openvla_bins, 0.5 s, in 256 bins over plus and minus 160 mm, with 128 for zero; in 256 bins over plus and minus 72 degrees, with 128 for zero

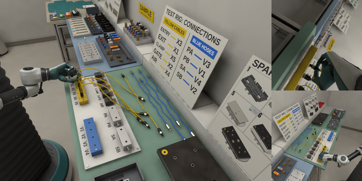R -283 -60 949, 95 30 -6, 23 -60 77, 1, tips 18 36 106, 19 58 108, 7 45 62, -10 43 56, -22 41 51. Base. Camera 1480, 0 -77 -64

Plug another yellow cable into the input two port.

128 131 131 128 128 128 1 128 128 128 128 128 128 128 128 128 128 128 128 128 128 128 128 128 128
